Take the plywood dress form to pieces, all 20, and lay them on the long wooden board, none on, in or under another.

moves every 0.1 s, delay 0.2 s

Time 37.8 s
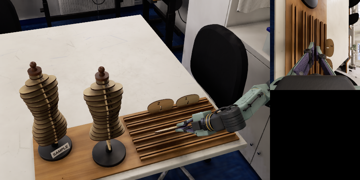C538 R551708454445570545477435572004e651693481

R532496541483500494500e539516502
R531497540483500494500e533514500
R531498540483501494500
R530498540483501493500e526502498
R530499541483501493500e523492497
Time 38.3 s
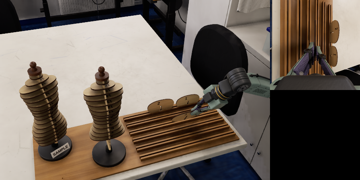C538 R569706476453586519471465589004e671702482

R530499541483501494500e523486496
R528501541485501495500e519488496
R527504541488500496500e515486496
R522510535492500497500e511489497
R514514526497501498500e508498498
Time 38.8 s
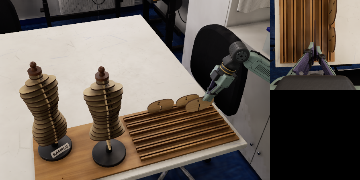C538 R586706498463592491470497595004e682696480

R506514514
R501512506
R498507507
R496504511
R497506507
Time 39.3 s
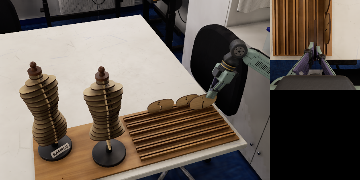C538 R589712506464592489470500595004e684697480

R499507500
R501508497
R501509496
R501506497
hold
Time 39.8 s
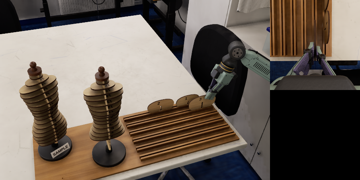C538 R589716507464593489471499596004e685700480

hold
R499502500499500499514
R499502500499500499506
hold
R501500499500500500500
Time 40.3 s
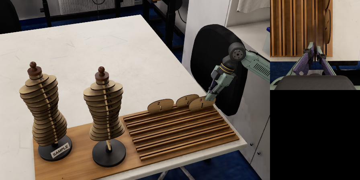C538 R589716507464593489470500596012e685700480

R501498500
R504489502
R505480500
R492477488503500501500e498483499
R475479475507500502500
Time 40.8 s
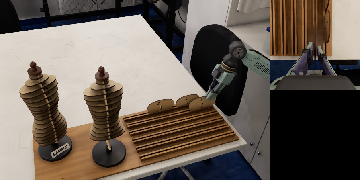C538 R591712507464593489470500596012e685698480

R464486468512500504500
R462493467516499506500
R461497466518499507500
R462498467518500507500e487489501
R461499466518500507500e482484500
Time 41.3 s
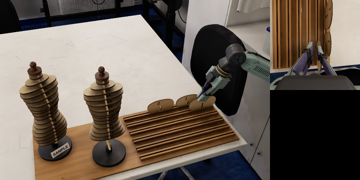C538 R573705491457590511471475592012e679691480

R462499467518499507500
R462499466518499507500
R463499467518500506500
R462500466519499506500
R464499467518499507500
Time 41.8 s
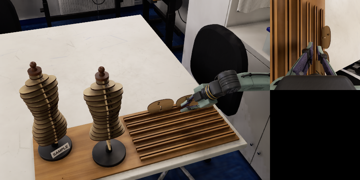C538 R551705472447575540475442577012e665682480

R463499466518499507500e455478489
R463500466518500507500e449481485
R463500465519500507500e441499485
R464500464519499506500e440504482
R464500465518499506500e444496475
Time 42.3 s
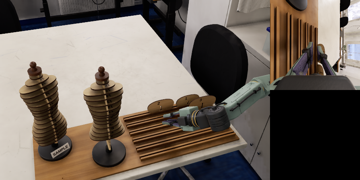C538 R531704454439550562483416552012e637674474

R464499464518500507500e446493469
R465499464518500507500e448495465
R464499464518499506500e450499462
R464499465518499506500e454502460
R463499468517500506500e458506459
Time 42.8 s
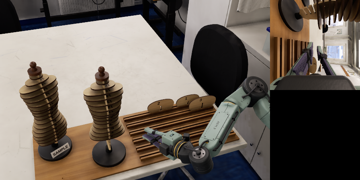C538 R510704434434519573494402519012e607672457

R465499478512500504500e469507467
R469500489507499502500
R481500499
R492500503
hold
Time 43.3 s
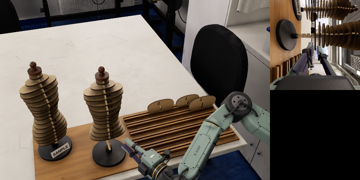C538 R494703424434500575501400500012e592676442

hold
R500501501
hold
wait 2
R494500506500501500497
R489500513500501500506
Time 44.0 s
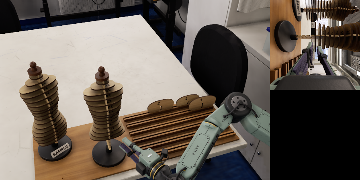C538 R493704425433500574500400500012e593676442

R486500516
R486500516
R487500514e501500501
R489500511
R494499506
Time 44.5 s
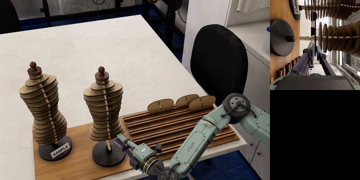C538 R487704432434500575500400500008e592678443

hold
hold
hold
R500500500500500500492
hold
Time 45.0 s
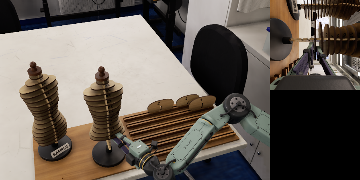C538 R484703434434500575500400500008e592678443

hold
hold
hold
hold
R501500498
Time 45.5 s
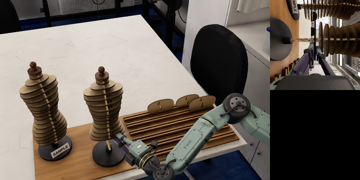C538 R484703434434500575500400500004e592678443

R504500489
R508500478
R512500468e493497488
R514500463e491497484
R515500459e489499481
